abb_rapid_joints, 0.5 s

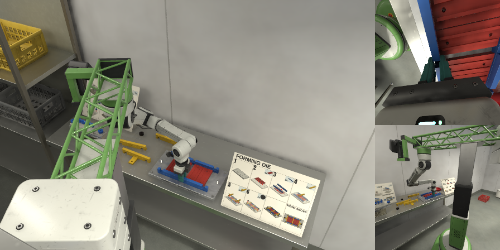R joints 4 52 114 122 -46 -93 -16, 360 -269 52, 0 0 -100, 89 -46 0, 16. Torso joints 602. Base. Camera -844 -316 1475, 76 1 -65, 0 -100 -1
MoveAbsJ [3.8,52.3,113.8,122.3,-46.2,-93.4,-15.6], vmax, fine, tool0;
g_MoveTo 15.8;
Set_torso [601.8];
Set_base [0.0,0.0,0.0];

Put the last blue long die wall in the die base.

MoveAbsJ [3.7,52.1,114.2,121.6,-46.1,-93.1,-15.3], vmax, fine, tool0;
g_MoveTo 29.8;
